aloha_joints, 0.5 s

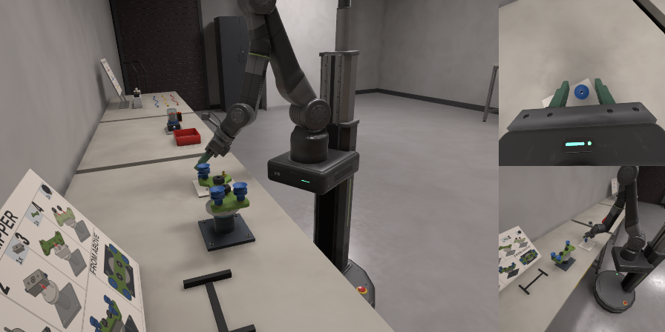R joints 25 34 129 -140 29 -16, 442 -198 937, 41 -53 -74, -79 -61 0, 50. Torso joints 487. Base. Camera 1111 656 1323, -69 -64 -35, -67 74 -5
[0.435, 0.600, 2.256, -2.446, 0.501, -0.271, 0.45, 0.487, 0.000, 0.000, 0.000]

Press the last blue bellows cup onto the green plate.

[0.430, 0.634, 2.254, -2.475, 0.526, -0.233, 0.45, 0.487, 0.000, 0.000, 0.000]
